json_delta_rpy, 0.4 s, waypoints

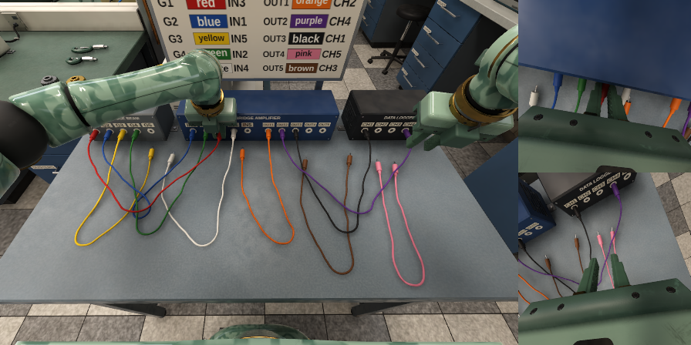R 463 -319 154, 33 -8 -94, -23 -97 0, 23. L 598 109 52, 29 0 -96, 1 -100 0, 12. Base. Head 0 53. Camera 152 0 470, 60 0 -80, 0 -100 0

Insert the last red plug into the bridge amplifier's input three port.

{"right": {"position": {"x": 1.3, "y": -0.4, "z": -0.9}, "rotation": {"roll": 0.0, "pitch": 0.1, "yaw": 0.0}}, "left": {"position": {"x": 4.5, "y": -0.6, "z": 0.4}, "rotation": {"roll": 0.0, "pitch": -0.8, "yaw": 0.0}, "grip": 0.00}, "base": {"forward": -0.1, "left": 0.0, "turn_left": 0.0}, "head": {"pan": 0.1, "tilt": 0.0}}
